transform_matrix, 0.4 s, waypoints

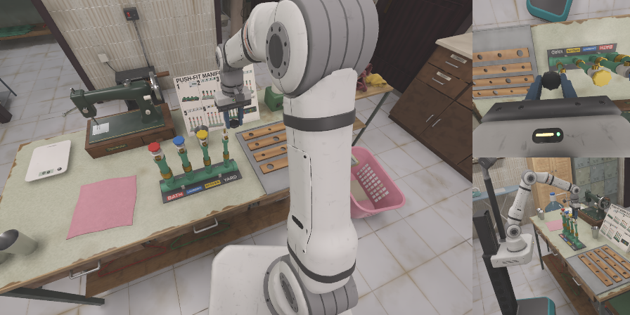R 543 166 313, -8 -4 -100, -37 93 0, 36. Camera -1 151 805, 62 1 -78, 1 -100 0
matrix: -0.927 -0.366 -0.082 0.543 -0.365 0.930 -0.036 0.166 0.090 -0.004 -0.996 0.313; gripper: 0.036

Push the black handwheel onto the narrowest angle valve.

matrix: -0.927 -0.366 -0.084 0.546 -0.364 0.931 -0.032 0.202 0.090 0.001 -0.996 0.307; gripper: 0.027
